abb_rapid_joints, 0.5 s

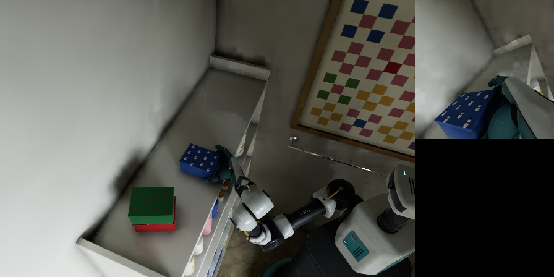R joints 74 -2 86 -81 -96 91, 492 -391 1458, 67 -66 -34, -65 -74 18, 96, tips 11 -8 123, 21 118 117, 4 95 125, -13 89 122, -28 93 108. Torso joints 380. Camera 738 143 2274, -26 -60 -75, -92 39 1
MoveAbsJ [73.5,-2.0,86.0,-80.8,-95.8,91.1], vmax, fine, tool0;
g_MoveTo 96.0;
Set_thumb [11.3,-7.9,122.9];
Set_index [20.9,118.2,116.8];
Set_middle [4.1,94.5,125.2];
Set_ring [-12.7,89.3,121.8];
Set_little [-27.8,93.2,107.7];
Set_torso [380.3];

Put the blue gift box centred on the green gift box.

MoveAbsJ [77.0,-2.1,83.1,-80.9,-96.1,90.6], vmax, fine, tool0;
g_MoveTo 84.3;
Set_thumb [9.9,4.6,124.9];
Set_index [21.0,118.2,116.8];
Set_middle [4.7,86.4,125.2];
Set_ring [-12.3,76.9,120.8];
Set_little [-27.7,93.4,108.1];
